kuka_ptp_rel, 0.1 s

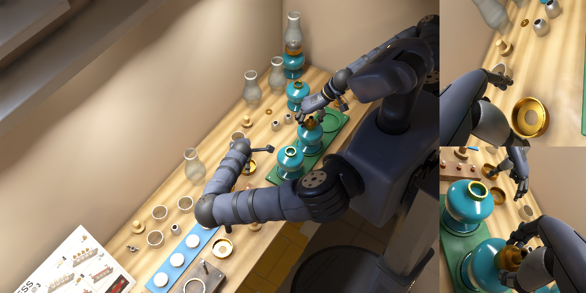R joints 75 63 -108 124 48 -35 28, 415 -169 157, 0 -1 -100, 64 76 -1, 37, tips 15 21 124, 23 73 125, 6 74 125, -10 43 56, -22 42 51. L joints 58 35 -92 92 41 -38 34, 526 68 66, 0 0 -100, -75 66 0, 96, tips 15 12 123, 23 -106 124, 6 -106 125, -10 -40 66, -21 -39 59. Torso joints 858. Base. Camera -246 708 1479, 50 -34 -79, -68 -73 -11

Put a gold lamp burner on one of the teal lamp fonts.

R: PTP_REL {A1 -3.49, A2 -1.04, A3 3.10, A4 1.98, A5 -6.96, A6 -7.37, A7 11.43}
R: GRIP(22.1)
L: GRIP(95.9)
